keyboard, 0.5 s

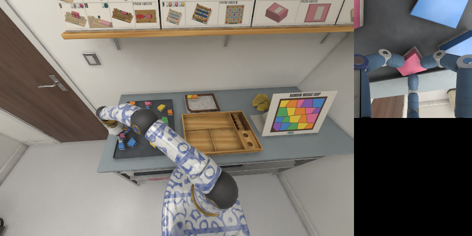R -376 720 393, 0 100 1, -63 0 -78, 28, tips 0 -23 132, 18 10 131, -19 11 132. Base. Camera 745, 0 79 61, 100 0 0

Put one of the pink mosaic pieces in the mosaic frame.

> d1 r11 x15 thumb 0 1 -1 index -2 -1 -1 middle 1 -1 -1
